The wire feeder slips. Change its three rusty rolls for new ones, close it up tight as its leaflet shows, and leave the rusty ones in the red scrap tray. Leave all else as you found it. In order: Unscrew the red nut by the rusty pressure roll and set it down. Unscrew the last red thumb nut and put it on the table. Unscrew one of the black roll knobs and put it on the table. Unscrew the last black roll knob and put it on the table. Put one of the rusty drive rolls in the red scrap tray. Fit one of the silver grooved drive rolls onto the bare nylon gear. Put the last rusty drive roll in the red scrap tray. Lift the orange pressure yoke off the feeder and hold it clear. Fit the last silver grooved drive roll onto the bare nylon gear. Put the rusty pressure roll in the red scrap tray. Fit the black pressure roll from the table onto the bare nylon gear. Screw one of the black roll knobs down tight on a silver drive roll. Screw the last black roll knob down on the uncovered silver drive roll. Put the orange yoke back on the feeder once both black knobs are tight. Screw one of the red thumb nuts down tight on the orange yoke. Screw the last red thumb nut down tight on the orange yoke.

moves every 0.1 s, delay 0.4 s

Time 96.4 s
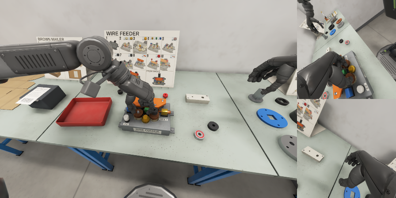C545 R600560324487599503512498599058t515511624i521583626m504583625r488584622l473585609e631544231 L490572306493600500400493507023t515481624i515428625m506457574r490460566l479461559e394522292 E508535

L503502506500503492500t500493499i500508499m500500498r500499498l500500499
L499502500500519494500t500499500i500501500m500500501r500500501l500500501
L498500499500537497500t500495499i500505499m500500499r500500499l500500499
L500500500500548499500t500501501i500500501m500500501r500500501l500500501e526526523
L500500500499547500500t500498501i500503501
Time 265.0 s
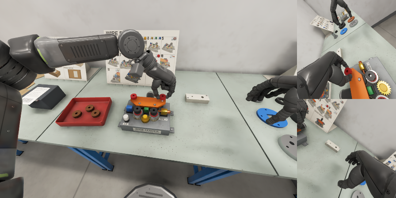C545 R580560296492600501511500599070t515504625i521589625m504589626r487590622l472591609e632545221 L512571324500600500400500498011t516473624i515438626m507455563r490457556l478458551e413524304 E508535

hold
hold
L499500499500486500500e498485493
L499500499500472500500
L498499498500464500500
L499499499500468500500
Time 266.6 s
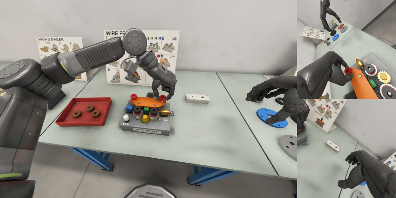C545 R580560296493600501511500599070t515504625i521589625m504589626r487590622l472591609e632545220 L512572324500600500405500532011t519472624i515437626m507455563r490457556l478458551e417539309 E508535

hold
hold
Lt500489497i502512496
L499498499t500496499i501505499
Lt500501500i500499500
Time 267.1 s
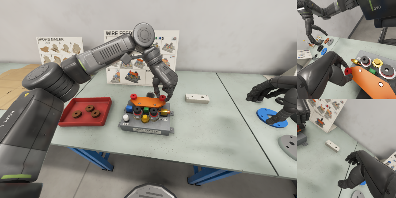C545 R580560296493600501511500599070t515504625i521589625m504589626r487590622l472591609e632545220 L512572324500600500422500563011t517473624i515438626m507455563r490457556l478458551e427543312 E508535

L499499500t500501500
Lt500501500i500498500
L499500500500497500500t500502500i500498500
L499500500500483500500t500505500i500494500m500500501r500500501l500500501
L498500499500467500500t499509500i500490500m500501505r500502504l500501503e473492493
L498499499500459500500t499506500m500501504r500501503l501503504
L497498497501460500500t499502500m500500506r500502506l500501504
L490497489501474503500t499499500m500500506r500501505l500501502
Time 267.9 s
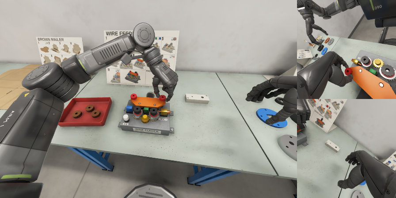C545 R580560296492600501511500599070t515504625i521589625m504589626r487590622l472591609e632545221 L512572324500600500420500560016t517476624i515435626m507455563r490457556l478458551e427543312 E508535

L482496482501489506500m500500506r500500504l500500502e482484490
L476498486500497505500t499499500r500500502e483490491
L476499496m500500502r500500502l501500502
L479500508
L485498517r500500502l500500502
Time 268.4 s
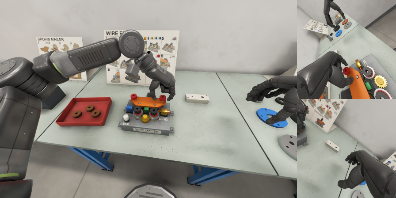C545 R580560296492600501511500599070t515504625i521589625m504589626r487590622l472591609e632545221 L510572322496600500400496508026t516481624i515425626m507456571r490460563l478460555e414537308 E508535

L497499520l500500502
L508499521i499499499
L518500514
L523500504i498492500
L522501489i498489501
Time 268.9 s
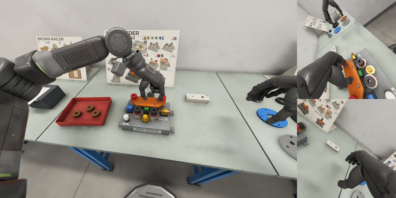C545 R580559296493600501511500599070t515504625i521589625m504589626r487590622l472591609e632545221 L500571324494600500400494507024t515481624i516427626m507456574r490459566l479461558e407536305 E508535

L516500477i498486502e507493501
L505500470i499489501
L492498474i501497501
L482499486i501503500
L477500499i501505500
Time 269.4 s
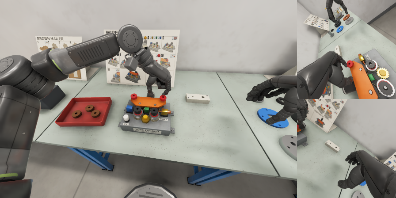C545 R580560296493600500511500599070t515504625i521589625m504589626r487590622l472591609e632544220 L508571327494600500400494506025t515481624i514426625m507456574r490459566l479461559e414536307 E508535

L480500510i501505500
L487500517
L498499520
L508499521
L518500514i498496500e521495508
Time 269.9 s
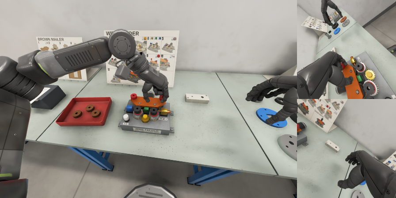C545 R580560296493600501511500599070t515504625i521589625m504589626r487590622l472591609e632545221 L502572320494600500400494507026t515481624i515424625m507456574r490459566l479461559e409535305 E508535

L523500504i498492500
L522500489i498489501
L516500478i499486501
L505499471i500489501
L492498474
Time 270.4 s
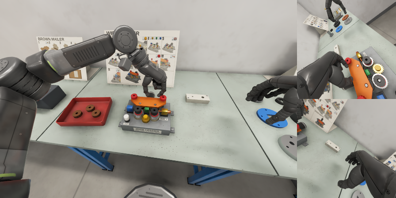C545 R581560297493600501511500599070t515504625i521589625m504589626r487590622l472591609e633545221 L504572329494600500400494507020t515481624i516435624m507456574r490459566l479461559e412536307 E508535

L482499486i501503500
L477500498i501505500
L480500509i501505500
L487499516i500503500
L498499520e507499503
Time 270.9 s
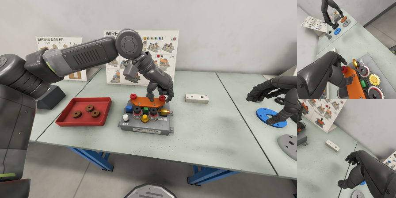C545 R580560296492600501511500599070t515504625i521589625m504589626r487590622l472591609e632545221 L507572320493600501400493507027t515481624i514420625m507456574r490459566l479461559e412535307 E508535

L508500521
L517500514
L522501503i498492501
L522500490i498489501
L518500479i499485502
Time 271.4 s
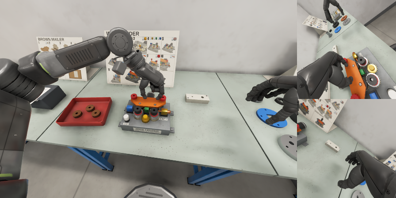C545 R581560297493600501511500599070t515504625i521589625m504589626r487590622l472591609e632545221 L501572326494600500400494507022t515481624i516431625m507456574r490459566l479461559e408537306 E508535

L511500478i499487501
Li501496500
Li501502500
Li501505500
hold
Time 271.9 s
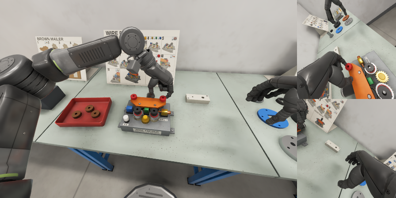C545 R580560296493600501511500599070t515504625i521589625m504589626r487590622l472591609e632544220 L509572324493600500400493507026t515481624i514422625m507456574r490459566l479461559e415535307 E508535

Li500503500
L499498497
L494498490i500501500
L488499485
L481499488e484498493
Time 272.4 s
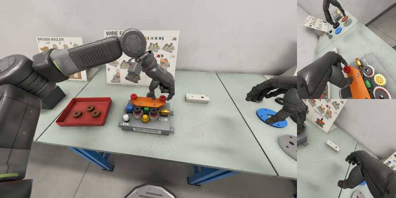C545 R580560296493600501511500599070t515504625i521589625m504589626r487590622l472591609e632545221 L510572323493600500400493507025t515481624i515424625m507456574r490459566l479461559e415535308 E508535

L478499496e482499492
L480499508
L486499517
L497500521
L508500520
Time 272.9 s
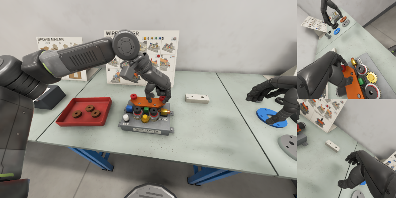C545 R580560296492600501511500599070t515504625i521589625m504589626r487590622l472591609e632545221 L504572319493600500400493507025t515481624i515425625m507456574r490459566l479461559e411535306 E508535

L518500513
L523500503i498492501
L522500490i498489501
L516500478i499485502
L505500470i500488501e498494498
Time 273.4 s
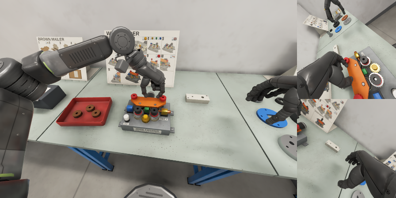C545 R581560297493600501511500599070t515504625i521589625m504589626r487590622l472591609e632545221 L502572328494600500400494507021t515481624i516433625m507456574r490459566l479461559e410537306 E508535

L492499474i501496500
L482499486i501503500
L477500498500500500500i501505500
L480500509i500506500
L487499517
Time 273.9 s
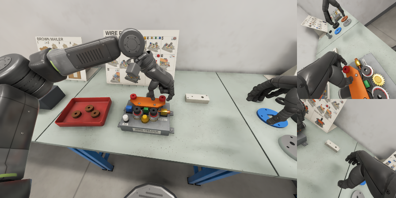C545 R580559296492600501511500599070t515504625i521589625m504589626r487590622l472591609e632544220 L508572321493600500400493507027t515481624i514420626m507456574r490459566l479461559e414535307 E508535

L498499520
L508500521
L517500514i499496500e520497508
L523500503i499492500e520495507
L522500489i499489501e514494504
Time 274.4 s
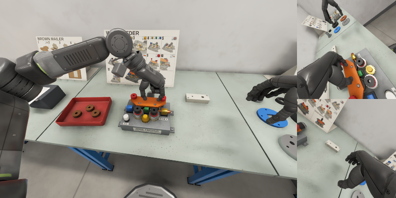C545 R580559296493600501511500599070t515504625i521589625m504589626r487590622l472591609e632545221 L500572324493600500400493507023t515481624i516428625m507456574r490459566l479461559e407536305 E508535

L516500478i499487501
L505499471i500489501
L492499474i501497500
L482499486i501503500
L477500498i501505500
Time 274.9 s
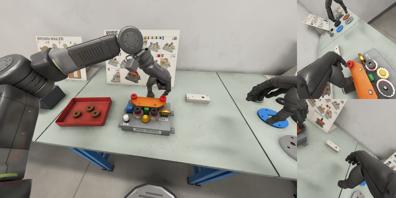C545 R580560296493600500511500599070t515504625i521589625m504589626r487590622l472591609e632544220 L508572327493600500400493506025t515481624i514425625m507456574r490459566l479461559e414535307 E508535

L480500509i500505500
L487499516
L498499520
L508499521i499499500e514498506
L517500514e520497508
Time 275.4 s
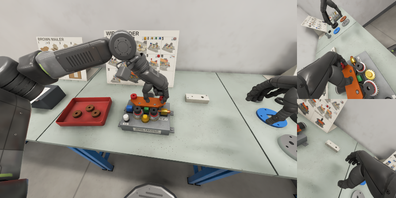C545 R580560296493600501511500599070t515504625i521589625m504589626r487590622l472591609e632545221 L502572320493600501400493507026t515481624i515424625m507456574r490459566l479461559e409535305 E508535

L523500504i498492501e520495507
L522501490i498489502
L517500479i499486502
L510500479i500488501
hold
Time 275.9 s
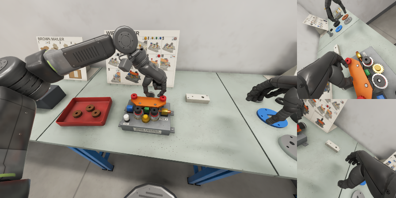C545 R581560296493600501511500599070t515504625i521589625m504589626r487590622l472591609e632545221 L504572329493600500400493507020t515481624i516435624m507456574r490459566l479461559e412536307 E508535

L499499498i501502500
Li501505500
Li500505500
hold
L499499497
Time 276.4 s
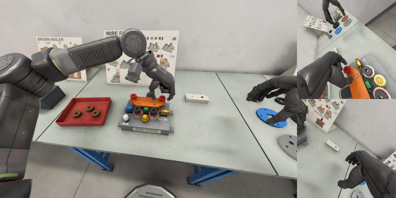C545 R580559296492600501511500599070t515504625i521589625m504589626r487590622l472591609e632545221 L510572323493600501400493507027t515481624i514420626m507456574r490459566l479461559e415535308 E508535

L494499490i500501500
L488499485
L481498488
L478498496
L480499508
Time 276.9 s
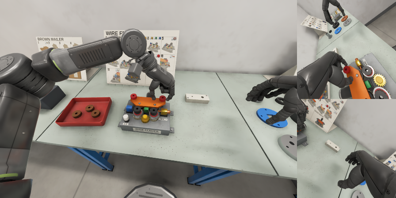C545 R580560296492600501511500599070t515504625i521589625m504589626r487590622l472591609e632545221 L509573323493600500400493507025t515481624i515425626m507456574r490459566l479461559e415535308 E508535

L486500517
L497500521e506501503
L508500520e514498506
L518500513i499496500e520497508
L523500503i499492500e521497508
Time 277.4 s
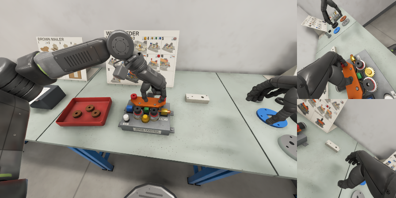C545 R580559296493600501511500599070t515504625i521589625m504589626r487590622l472591609e632545221 L501572322493600501400493507025t515481624i515426626m507456574r490459566l479461559e408536305 E508535

L522500490i499488501e515496505
L516500478i499485501
L505499470i500488501
L492499473i501496500
L480499483i501503500
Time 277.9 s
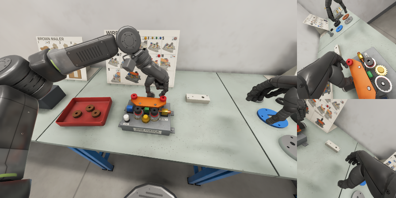C545 R581559296493600501511500599070t515504625i521589625m504589626r487590622l472591609e632544220 L507572328493600500400493506020t515481624i515434624m507456574r490459566l479461559e414535307 E508535

L473500493i500505500
L475500508i500506500
L482499521e493503497
L497499528e508501504
L511499527e520499509
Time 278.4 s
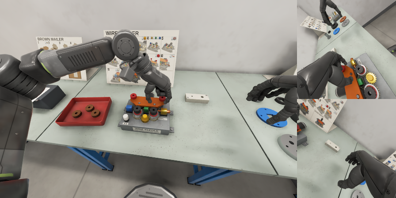C545 R580559296492600501511500599070t515504625i521589625m504589626r487590622l472591609e632545221 L504572319493600501400493507027t515481624i515421625m507456574r490459566l479461559e410535306 E508535

L524500517
L529499503
L526499486
L518498476501500499500t500498500i500502500
L509499482500500496500t500497500i500503500
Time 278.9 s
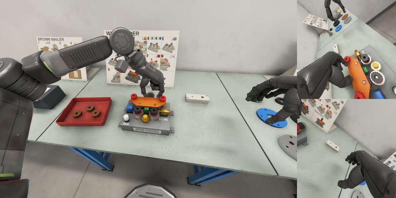C545 R581560296493600501511500599070t515504625i521589625m504589626r487590622l472591609e632545221 L502573330493600500400493507024t515481624i515426625m507456574r490459566l479461559e409537306 E508535

L502501494500497493500t500490498i501510498m500500498r500500498l500500499
L499502501500481494500t500498500i500502500m499500500r500501500l500500501e484494493
L498501501500464497500t500501500i500498500m500500501
L499498499500455499500t500504501r500500501
L500498498501453500500
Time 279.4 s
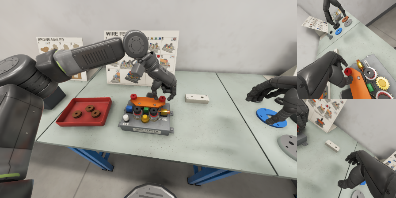C545 R580560296492600501511500599070t515504625i521589625m504589626r487590622l472591609e632545221 L512573324496600500400496507021t515479624i515428625m507456574r490459566l479461559e416536309 E508535

L500498499501452500500
L500499499500450500500
L499499500500448499500e532469497
L499499500500448499500
L499498499500447500500
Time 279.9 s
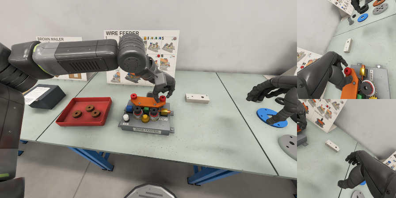C545 R580559296493600501511500599070t515504625i521589625m504589626r487590622l472591609e632545221 L512573324499600500417499445021t515478624i515428625m507456574r490460566l478461560e412526304 E508535

L499499499500447501500e551481498
L499499499500448501500
L499499499500449501500
L499499498500448500500e548497497
L499500498499448500500t500498500e546498495
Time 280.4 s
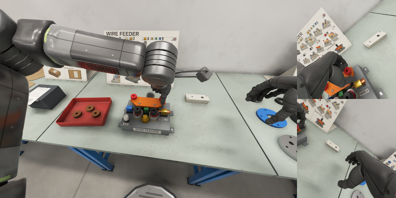C545 R580560297493600501511500599070t515504625i521589625m504589626r487590622l472591609e632545221 L512573324501600500491500400021t515478624i515428625m507456574r490460566l478461560e428513303 E508535

L499499498499448500500t500494500i500503500e542499493
L499499499500449500500e534516503
L499499499500463501500t500495500i500503500e521524509
L498500499499483501500t500496500i500503500
Lt500496500i500503500
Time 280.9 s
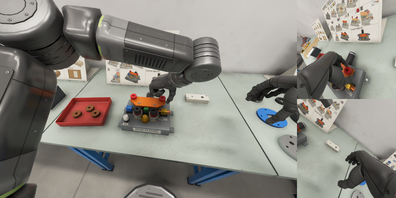C545 R580560296493600501511500599070t515504625i521589625m504589626r487590622l472591609e632544221 L512573324501600500573499431020t515478624i515428625m507456574r490460566l478461560e451509301 E508535

Lt500496500i500503500
Lt500501500i500504500
Lt500498499i500501500
Lt500489497i501510498m500500498r500500498l501500498
Lt501482494i502515495m500500497r500500497
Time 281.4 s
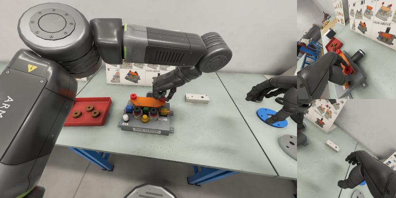C545 R580560296493600501511500599070t515504625i521589625m504589626r487590622l472591609e632544221 L512573324500600500595500468012t515471625i515432625m507456574r490460566l478461560e460514302 E508535

Lt500488497i501511497m500500497l501500497
L499499499501516499500t500488497i501511497m500500497r500500497l501500497e494491497
L499498500501538499500m500500497r500500497e483471487
L499498499500554500500i502512497m500500497l500500498e471471488
L499499499500558500500t502491498i502510498m500500497r499500497l500500498
L499499500500559500500t502489497i502511497m500500497l500500498
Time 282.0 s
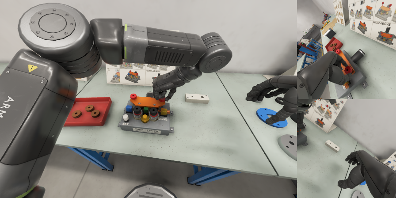C545 R580560296492600501511500599070t515504625i521589625m504589626r487590622l472591609e632544221 L512573324500600500594500466009t516469624i515433625m507456572r491460563l479461557e460515302 E508535

L499499500500558499500t502487496i502514496m500500497r500500497l500499498
L500499499500558500500t502485495i502515496m500500497l500499498
L500499499500558500500t502482494i502516495m500500497r500499498l500499498
L500499499500550500500i503516495m500499498l500499498e454520502
L500499500500539499500t503481494i503517495m500499498
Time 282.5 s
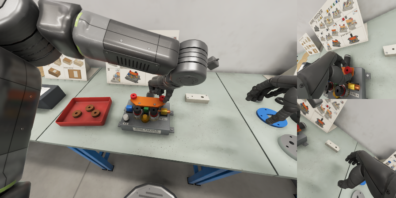C545 R580559296492600501511500599070t515504625i521589625m504589626r487590622l472591609e632544221 L512573324500600500528500404010t514469624i515433625m507456567r490460559l479460554e444506300 E508535

L500498499500532499500t503479493i503519494r500499499l500499499
L500498499500530499500t503477492i503520493
L501499499500530499500r500498499
L501499499500530499500t503477492e488516502
L501499499500530500500
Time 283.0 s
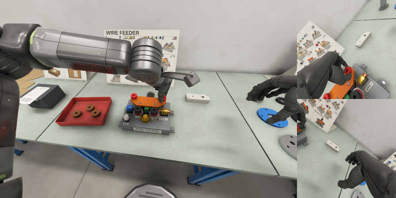C545 R581559296493600501511500599070t515504625i521589625m504589626r487590622l472591609e632544221 L512573324499600500447500415010t514470624i515434625m507455563r490459557l478459551e421515302 E508535

L501499498499529500500
L502499498499524499500
L502498498499517499500
L502498497499512500500t497477492
L502499497499511500500
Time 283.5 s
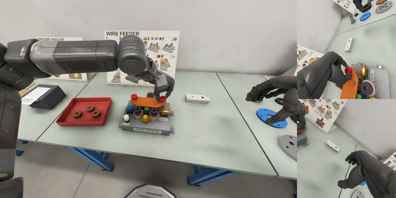C545 R581560297493600501511500599070t515504625i521589625m504589626r487590622l472591609e632545221 L512574325500600501412500453010t518470624i515435625m507455562r490457556l478458551e413524304 E508535

L502499497500511500500
L500499499500510500500
L500499499499515500500
L501499500499523500500t495477492e510512507
L501499499499528500500
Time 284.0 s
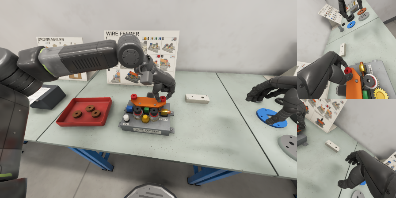C545 R581560296493600501511500599070t515504625i521589625m504589626r487590622l472591609e632545221 L512574324500600500402500478010t519470625i515436624m507455562r490457556l478458551e412530305 E508535

L501499499499530500500
L501499499499525500500
L501499498499518500500t492477492
L499499499500500500500
Lt490477492
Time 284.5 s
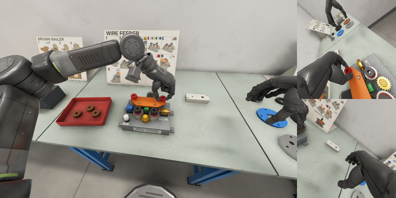C545 R581560296493600501511500599070t515504625i521589625m504589626r487590622l472591609e632545221 L512573324500600501401500512009t520470625i515436624m507455562r490457556l478458551e414536308 E508535

hold
hold
Lt490478491i504520493
L499499499500500500500
hold
